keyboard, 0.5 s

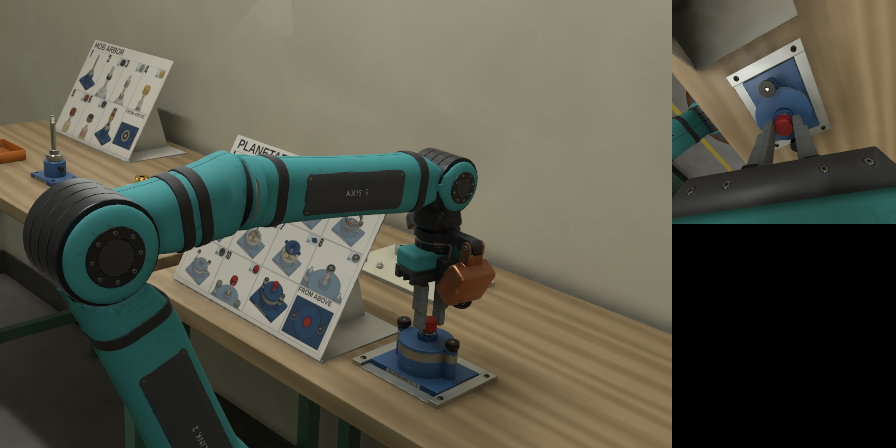R 175 602 1291, 0 100 0, 85 0 52, 25. Base. Camera 696, 2 33 94, 100 -5 0

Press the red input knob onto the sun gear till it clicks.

> r3 w1 z11
